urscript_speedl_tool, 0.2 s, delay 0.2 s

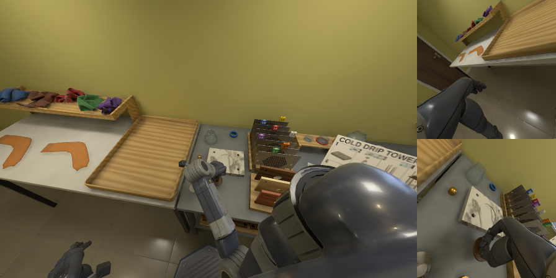R 37 627 344, 17 98 -9, 48 0 88, 4, tips 15 32 124, 22 45 123, 7 58 125, -10 43 56, -21 42 51. L -383 607 30, -9 99 10, 67 13 -73, 96, tips 15 12 123, 21 -106 124, 4 -106 125, -13 -107 122, -28 -104 102. Base. Head -26 46. Camera 686, 0 72 70, 100 0 0

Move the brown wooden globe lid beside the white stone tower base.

speedl(in_tool([0.000, 0.000, 0.000, 0.00, 0.00, 0.00]), a=5) # right
rq_move(254) # right
set_thumb([0.000, -0.019, 0.004]) # right
set_index([0.002, 0.008, 0.001]) # right
set_middle([0.000, 0.019, 0.010]) # right
set_ring([0.000, 0.000, 0.000]) # right
set_little([0.000, 0.000, 0.000]) # right
speedl(in_tool([0.000, 0.000, 0.000, 0.00, 0.00, 0.00]), a=5) # left
rq_move(0) # left
set_thumb([0.000, 0.000, 0.000]) # left
set_index([0.000, 0.000, 0.000]) # left
set_middle([0.000, 0.000, 0.000]) # left
set_ring([0.000, 0.000, 0.000]) # left
set_little([0.000, 0.000, 0.000]) # left
set_base([0.000, 0.000, 0.00])
set_head([0.00, 0.00])
